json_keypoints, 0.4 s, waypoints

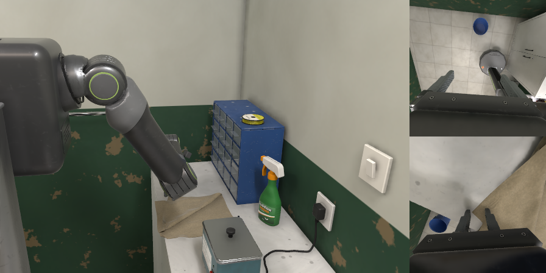R 423 -429 913, -2 -2 -100, -81 -59 3, 33. L 311 320 1370, 0 0 -100, 0 -100 0, 110. Camera -749 -281 1576, 92 -22 -34, -22 -98 3
{"right": {"points": [425.5, -427.0, 1033.3, 444.6, -413.3, 912.7, 401.5, -444.5, 914.1]}, "left": {"points": [310.9, 319.6, 1490.4, 310.7, 254.7, 1370.4, 310.7, 384.7, 1370.4]}}

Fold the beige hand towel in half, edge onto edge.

{"right": {"points": [420.0, -430.1, 1032.8, 432.4, -421.6, 912.5, 404.4, -441.9, 913.2]}, "left": {"points": [311.0, 319.8, 1490.3, 310.9, 254.8, 1370.3, 310.9, 384.8, 1370.3]}}
